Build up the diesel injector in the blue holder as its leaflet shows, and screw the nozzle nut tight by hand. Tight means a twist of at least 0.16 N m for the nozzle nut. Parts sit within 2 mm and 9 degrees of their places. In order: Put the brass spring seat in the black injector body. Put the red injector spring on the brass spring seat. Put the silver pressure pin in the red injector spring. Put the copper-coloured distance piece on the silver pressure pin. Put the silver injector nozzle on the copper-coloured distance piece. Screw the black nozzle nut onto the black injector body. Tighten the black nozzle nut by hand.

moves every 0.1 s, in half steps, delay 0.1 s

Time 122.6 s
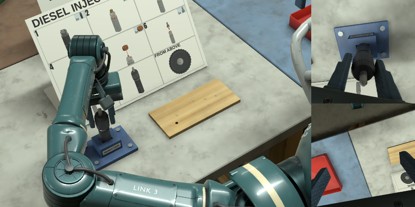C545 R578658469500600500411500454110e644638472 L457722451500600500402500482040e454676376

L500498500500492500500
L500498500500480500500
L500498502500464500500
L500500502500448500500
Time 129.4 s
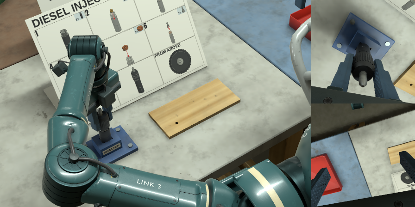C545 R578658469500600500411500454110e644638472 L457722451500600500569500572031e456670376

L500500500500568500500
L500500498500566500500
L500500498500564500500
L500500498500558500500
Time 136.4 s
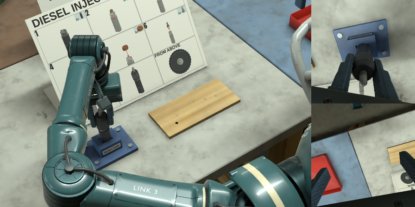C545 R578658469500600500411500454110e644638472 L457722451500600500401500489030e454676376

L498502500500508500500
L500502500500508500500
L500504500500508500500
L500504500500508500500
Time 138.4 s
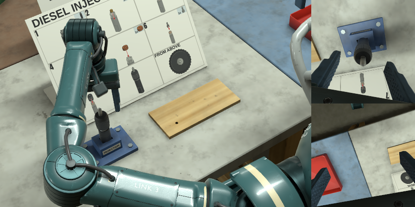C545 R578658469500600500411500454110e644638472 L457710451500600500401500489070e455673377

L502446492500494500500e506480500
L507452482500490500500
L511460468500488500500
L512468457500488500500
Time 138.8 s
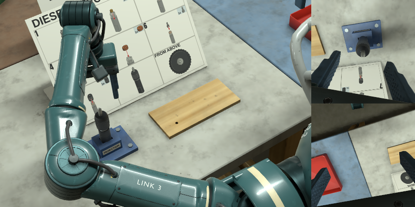C545 R578658469500600500411500454110e644638472 L458699448500600500401500483070e456668377

L512474457500488500500
L513480463500490500500
L511486472498492500500
L507490480498494500500
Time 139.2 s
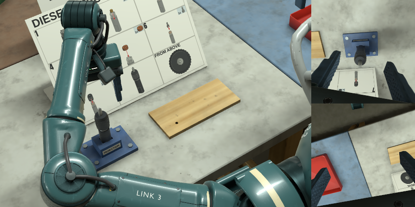C545 R578658469500600500411500454110e644638472 L461694439500600501403500475070e456668370

L504494488
L502496494
hold
hold
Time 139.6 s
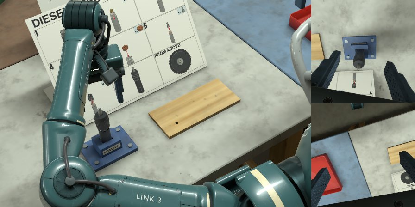C545 R578658469500600500411500454110e644638472 L461692437500600500404500473070e456668368

hold
hold
L500502500500498500500
hold
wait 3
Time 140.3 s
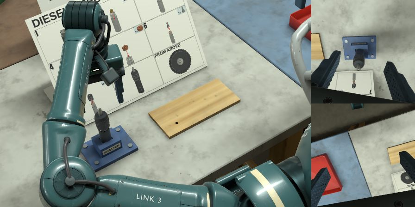C545 R578658469500600500411500454110e644638472 L461693437500600500404500472070e456668368

hold
hold
hold
hold
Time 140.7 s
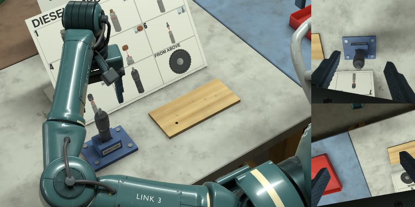C545 R578658469500600500411500454110e644638472 L461693437500600500404500472070e456668368

hold
hold
hold
hold
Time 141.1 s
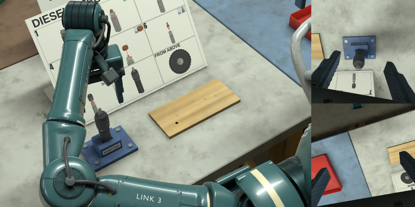C545 R578658469500600500411500454110e644638472 L461693437500600500404500472070e456668368

done
